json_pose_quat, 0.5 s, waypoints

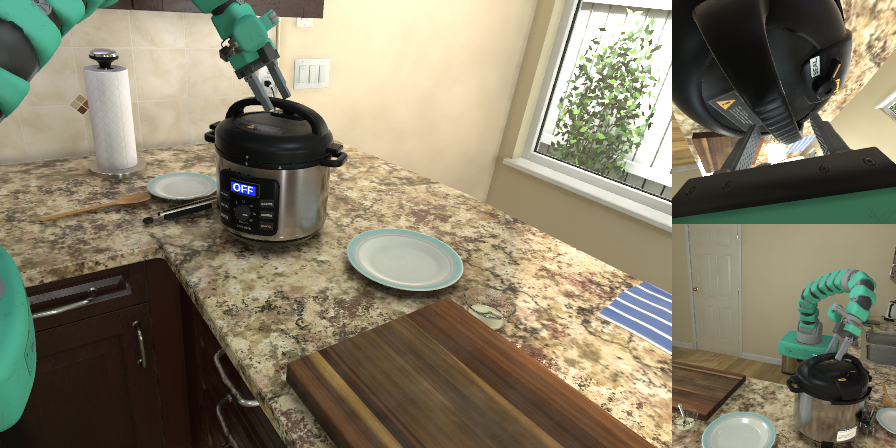R 681 218 325, 39 -34 -86, 83 52 18, 69. Camera 168 -723 576, 54 71 -46, 82 -56 9
{"arm": {"position": [0.681, 0.218, 0.325], "rotation": [0.265, 0.487, 0.831, -0.047], "gripper": 0.069}}

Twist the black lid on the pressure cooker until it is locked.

{"arm": {"position": [0.645, 0.216, 0.395], "rotation": [0.229, 0.427, 0.870, 0.094]}}
